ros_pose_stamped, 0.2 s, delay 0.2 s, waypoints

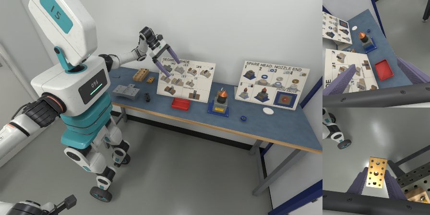R 326 -536 99, 0 0 -100, 77 -64 0, 50. L 474 350 315, 67 0 -74, -26 -94 -23, 128. Base. Camera 658 -529 779, -22 71 -67, 96 29 0
right_pose: {position: {x: 0.3263, y: -0.5359, z: 0.0995}, orientation: {x: -0.905, y: -0.426, z: 0.001, w: 0.000}}
right_gripper: {position: 0.0497}
left_pose: {position: {x: 0.4742, y: 0.3498, z: 0.3149}, orientation: {x: -0.919, y: 0.164, z: -0.353, w: 0.063}}
left_gripper: {position: 0.1280}
base: {forward: 0.0000, left: 0.0000, turn_left: 0.000}

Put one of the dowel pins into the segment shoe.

right_pose: {position: {x: 0.3258, y: -0.5357, z: 0.1020}, orientation: {x: -0.905, y: -0.426, z: 0.000, w: -0.001}}
right_gripper: {position: 0.0397}
left_pose: {position: {x: 0.4743, y: 0.3505, z: 0.3145}, orientation: {x: -0.920, y: 0.160, z: -0.352, w: 0.064}}
base: {forward: -0.0561, left: 0.0000, turn_left: 0.000}
